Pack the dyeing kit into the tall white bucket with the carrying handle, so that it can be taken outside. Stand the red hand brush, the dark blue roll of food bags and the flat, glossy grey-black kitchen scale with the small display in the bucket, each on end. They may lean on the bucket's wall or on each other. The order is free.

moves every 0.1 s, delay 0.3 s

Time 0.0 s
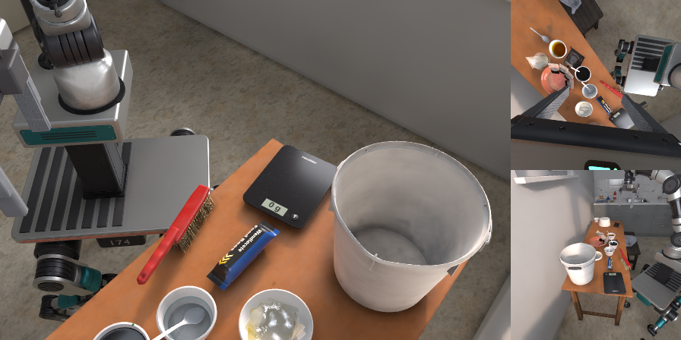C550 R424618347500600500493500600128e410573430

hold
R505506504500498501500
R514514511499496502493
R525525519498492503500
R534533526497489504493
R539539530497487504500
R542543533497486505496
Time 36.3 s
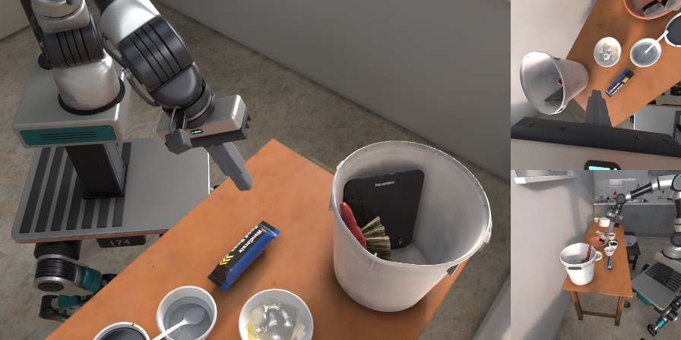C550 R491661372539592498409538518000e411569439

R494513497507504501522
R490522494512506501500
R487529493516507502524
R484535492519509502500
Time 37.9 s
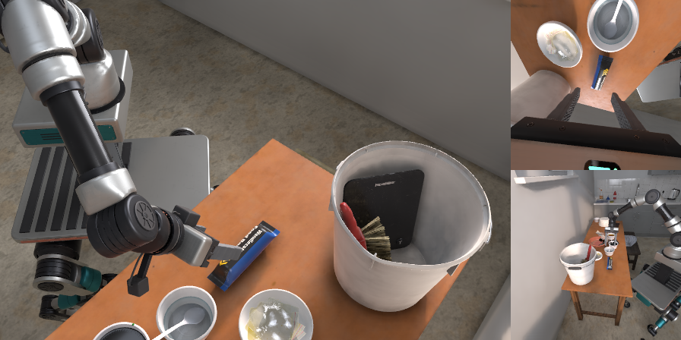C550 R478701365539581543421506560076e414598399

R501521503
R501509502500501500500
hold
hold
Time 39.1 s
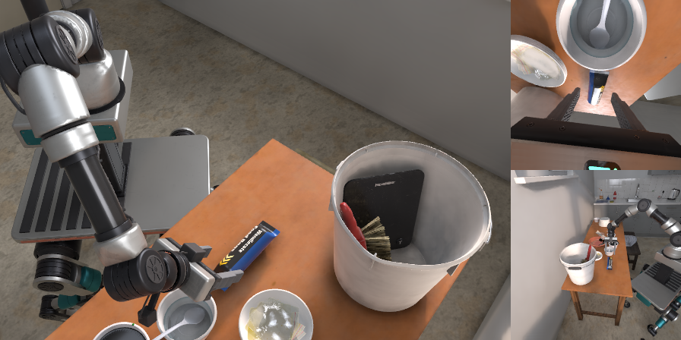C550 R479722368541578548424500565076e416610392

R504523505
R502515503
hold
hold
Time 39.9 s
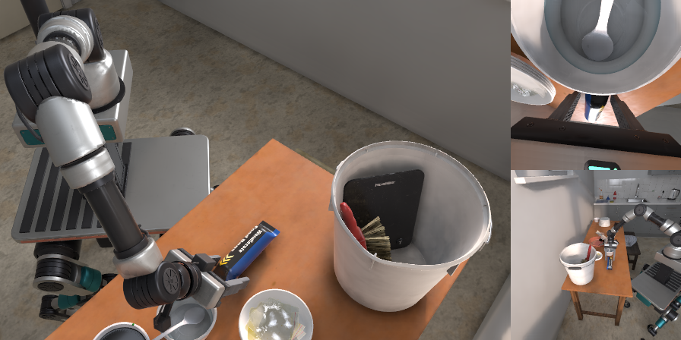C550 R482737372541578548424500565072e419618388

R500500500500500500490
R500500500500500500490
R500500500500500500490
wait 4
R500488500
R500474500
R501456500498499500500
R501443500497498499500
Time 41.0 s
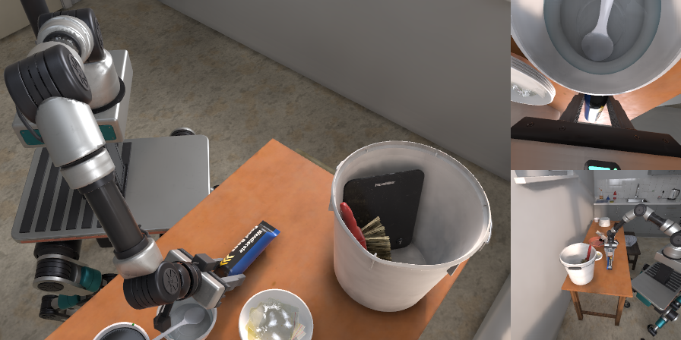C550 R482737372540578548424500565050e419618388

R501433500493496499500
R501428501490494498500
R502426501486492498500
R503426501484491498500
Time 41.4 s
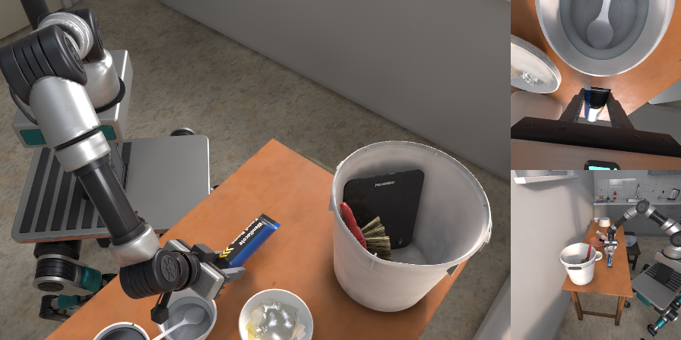C550 R482724372540579546423501564050e417606394

R505427501482490498500
R508428501480489497500
R510432501479488497500
R512435501478488497500
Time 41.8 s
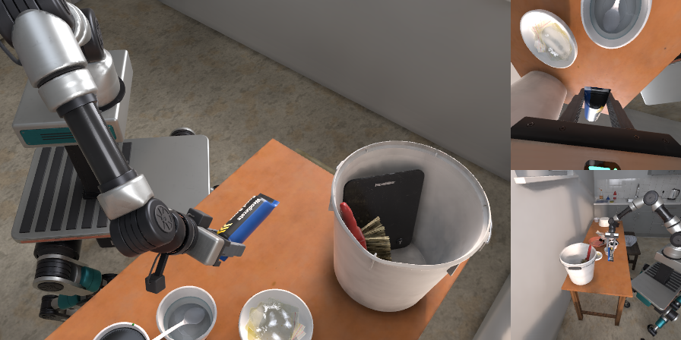C550 R482701372538585537418512556050e415589408

R514440501478488497500
R517443501478488497500
R519447501478488497500
R521450501478488497500
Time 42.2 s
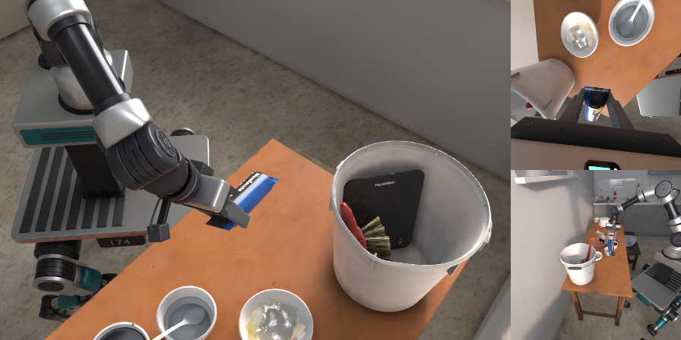C550 R486680372537591521413527541050e413577424

R524453501477487497500
R526455501477488497500
R529458500477488497500
R531460500478488496500
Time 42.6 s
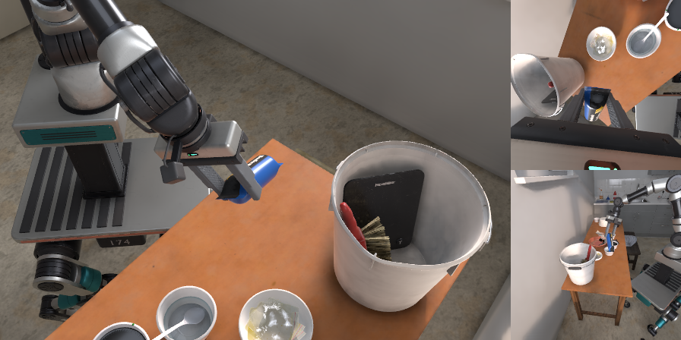C550 R491664372538592503409537521050e411570437

R534463500478488496500
R537465500478487497500
R541468501478487497500
R543470500477487497500
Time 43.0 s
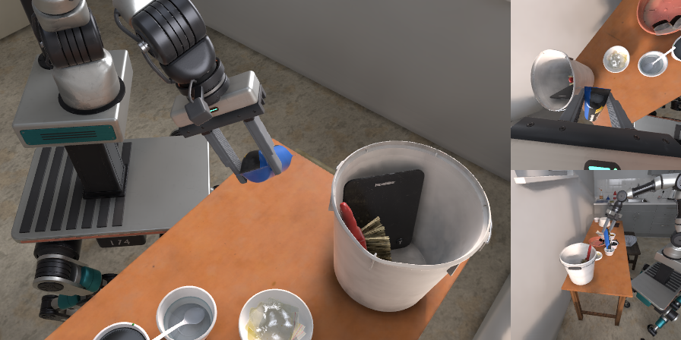C550 R501651372542589485409542498050e411567445

R547473499477487497500
R550476499478487497500
R553482499479487498500
R556488498479487499500
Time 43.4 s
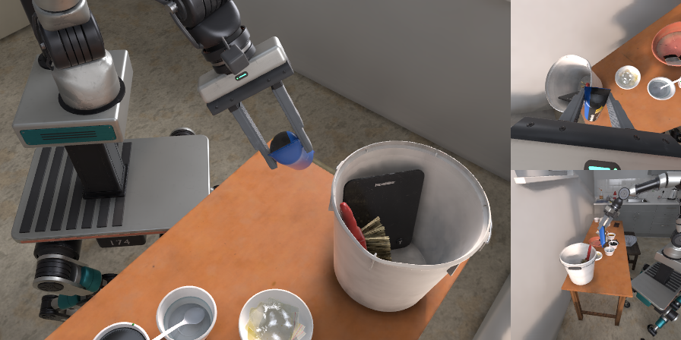C550 R511642372547584472412542478050e412567448

R557496498480487499500
R554503497482488500500
R539505498488491500500
R522504499
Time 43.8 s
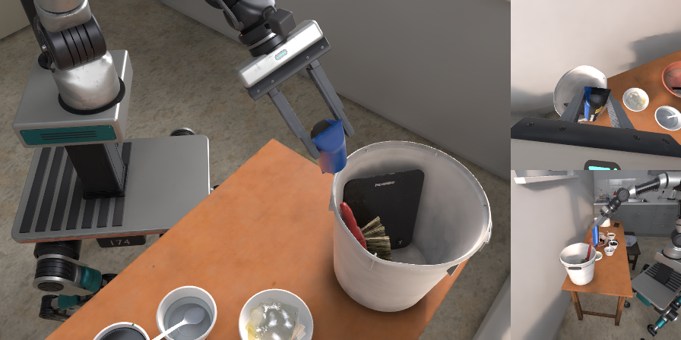C550 R530636372554573459418535454050e419569446

hold
hold
hold
hold
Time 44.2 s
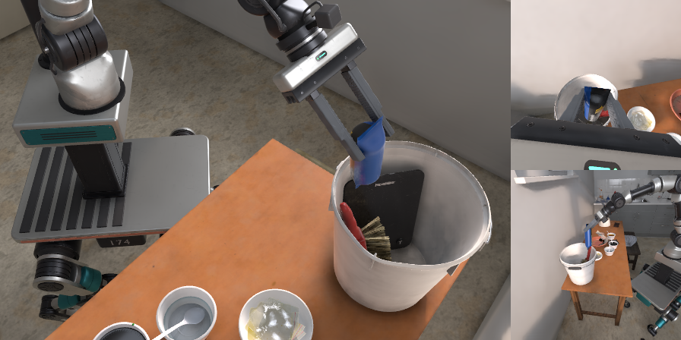C550 R542637371558568455423528442050e424571444

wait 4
R514510496498498501500
R529522493497496503500
R545535490496494505500
R554542489496493505500
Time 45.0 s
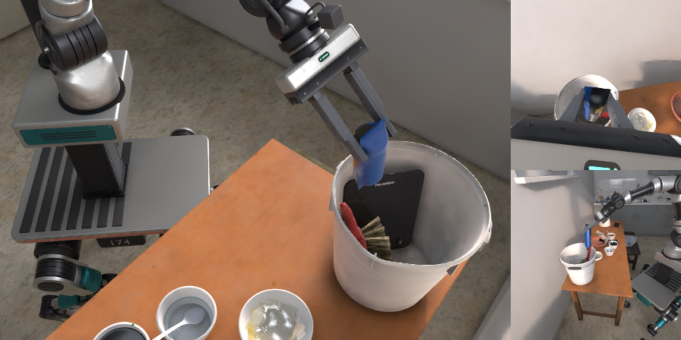C550 R542637371558568455423528442050e425571443

R555546489496492506500
R555550488495492506500
R551554488495492507500
R546558488495492508500
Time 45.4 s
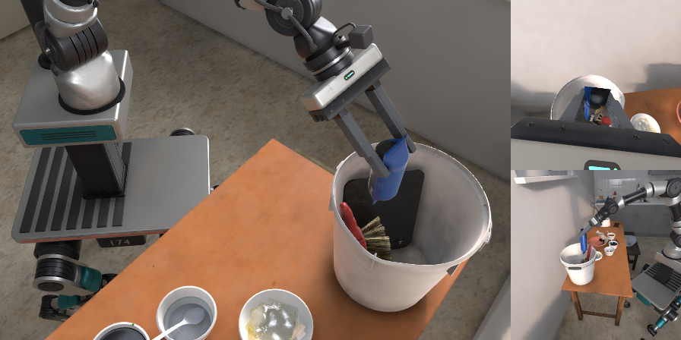C550 R555647368557569456426521437050e439581435

R539563488496492508500
R533566488496492508500
R526567490496493508500
R519565491496494507500
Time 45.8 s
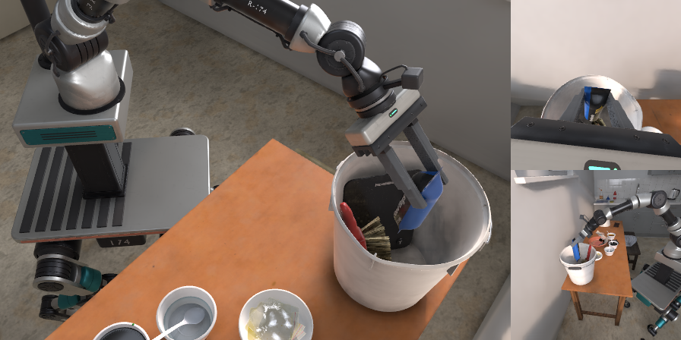C550 R571665365555572457430512430050e455597428

R512560493497496506500
R508554494498497504500
R505546496
R503540497
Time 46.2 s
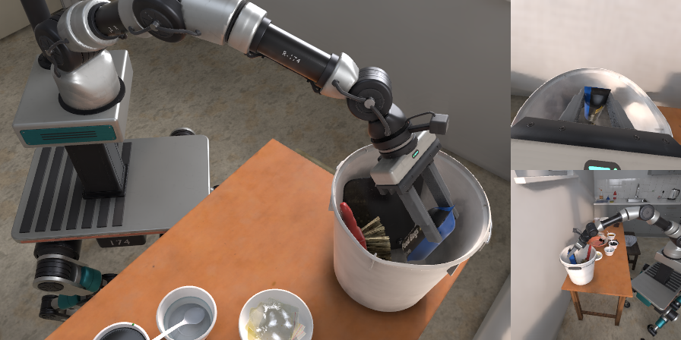C550 R579686361552575458435503424050e465613424

R502532499
R501525499
R501515500
hold
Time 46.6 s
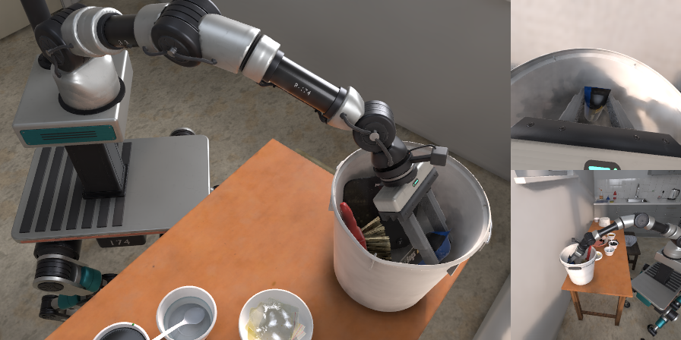C550 R581701360550576458436500423050e468621423

hold
hold
R500500500500500500500
hold
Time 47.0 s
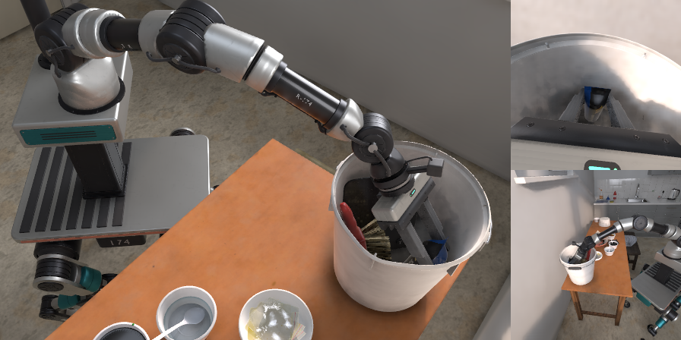C550 R582705360551575458436500423050e469623423

hold
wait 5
R500500500500500500515
hold
hold
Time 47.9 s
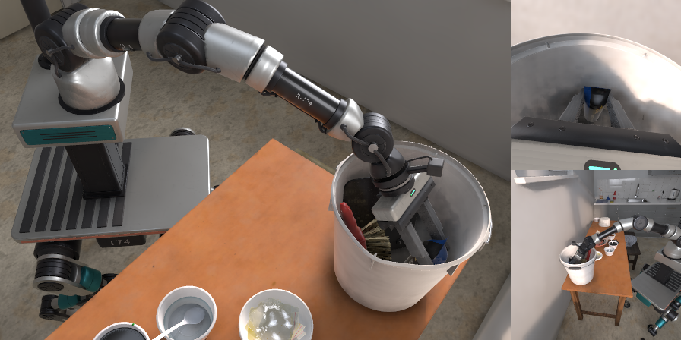C550 R582705360551575458436500423050e469623423

hold
R500497500
R498487501
R497473502501500500500
R496455503
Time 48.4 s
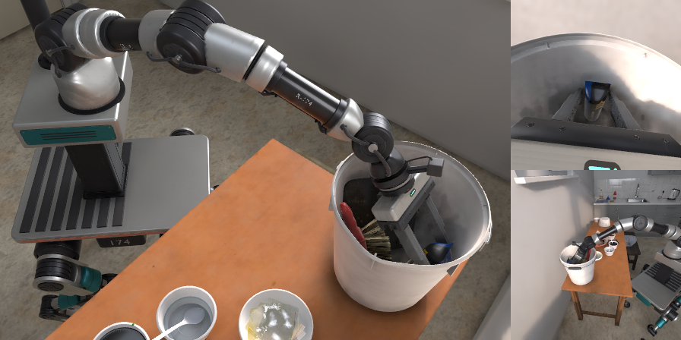C550 R582705360551575458436500423065e469623423

R496441503
R496431504
R495427503500500501513
R494426505
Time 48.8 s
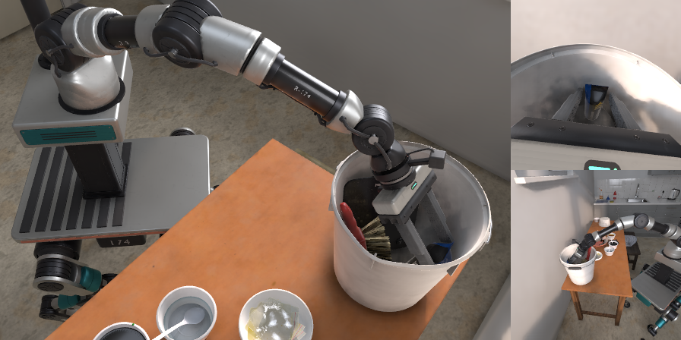C550 R581696360551575458436500423065e466616423

R492427507500500500536
R488433511500500500500
R484439513500500500529
R481448516
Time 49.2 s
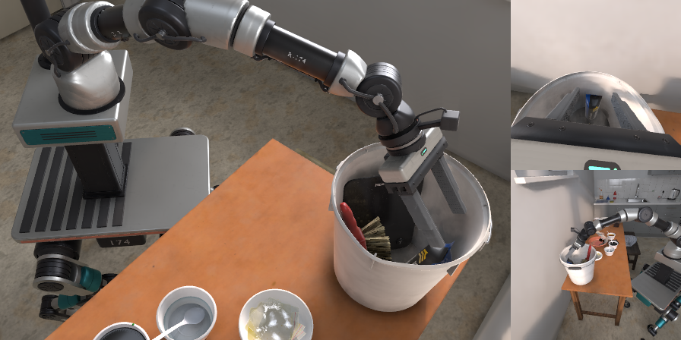C550 R579673361550576458436500423088e462608425

R481457516
R486472512
hold
hold
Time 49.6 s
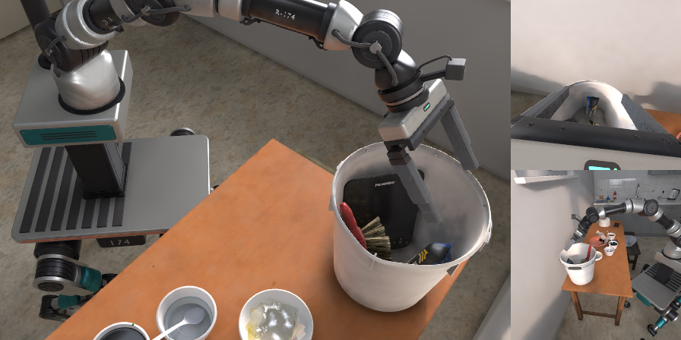C550 R574654366551575458436500423128e456597428

hold
hold
hold
hold
